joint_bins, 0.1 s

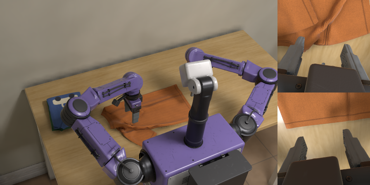R joints 105 62 78 105 -48 -108 -13, 496 -290 111, 0 0 -100, 100 0 0, 67. L joints 117 24 66 102 -42 -89 6, 459 46 111, 0 0 -100, -100 0 0, 67. Torso joints 669. Base. Camera -642 590 1466, 63 -33 -70, -44 -90 3

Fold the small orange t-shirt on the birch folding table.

129 134 127 137 127 128 131 191 130 127 129 137 126 131 136 193 127 128 128 128
